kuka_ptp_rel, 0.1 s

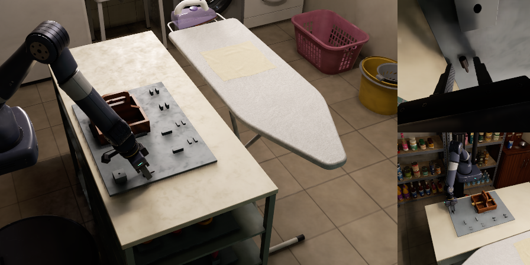R joints 39 55 90 35 24 104, 486 -273 35, 34 4 -94, -10 99 0, 38. Torso joints 570. Base. Camera 175 -1435 1198, 31 70 -64, 91 -42 -2

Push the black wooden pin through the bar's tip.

; hold
